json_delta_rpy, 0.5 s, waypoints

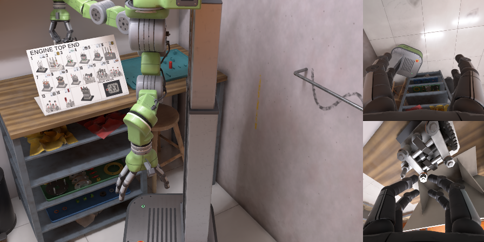R 546 -501 1028, 1 26 -97, -100 3 0, 19, tips 18 -18 146, 18 17 147, -18 17 146, -18 -18 146. L 96 468 925, 0 0 -100, 93 37 0, 126, tips 18 74 147, 18 -74 147, -18 -74 147, -18 74 147. Base. Camera 22 1412 1782, -4 -84 -54, -100 3 2

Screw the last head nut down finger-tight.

{"right": {"rotation": {"roll": 0.0, "pitch": 0.0, "yaw": -0.2}, "grip": 0.07, "thumb": {"thumb_x": 0.0, "thumb_y": 7.6, "thumb_z": 0.0}, "index": {"index_x": 0.0, "index_y": -2.8, "index_z": -0.7}, "middle": {"middle_x": 0.0, "middle_y": -7.2, "middle_z": 0.0}, "ring": {"ring_x": 0.0, "ring_y": 7.1, "ring_z": 0.0}}, "left": {"position": {"x": 0.2, "y": 0.3, "z": -0.2}, "rotation": {"roll": -0.1, "pitch": 0.0, "yaw": 0.0}}, "base": {"forward": -0.3, "left": -0.2, "turn_left": 0.0}}
